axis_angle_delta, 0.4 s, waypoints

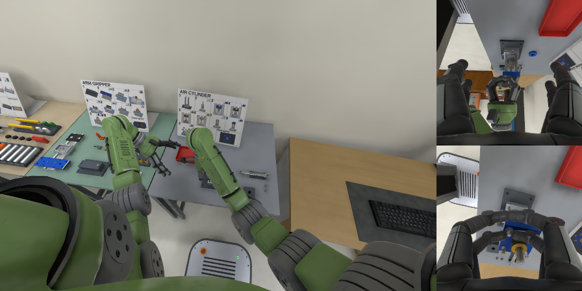R 431 123 148, 0 0 -100, 97 26 0, 0, tips 18 -6 129, 18 4 129, -18 11 131, -18 -13 130. L 449 281 201, 0 -65 -76, 100 0 0, 126, tips 18 74 147, 18 -74 147, -18 -74 147, -18 74 147. Base. Camera 106 13 831, 58 8 -81, 14 -99 0

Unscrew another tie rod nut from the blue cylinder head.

right position: -0.8 -0.5 0.0; rotation: 0.01 -0.01 1.00 29.5; thumb: 0.0 1.7 -1.4; index: 0.0 -2.7 -2.4; middle: 0.0 -3.1 -2.6; ring: 0.0 3.0 -2.5
base: 0.0 0.0 0.0
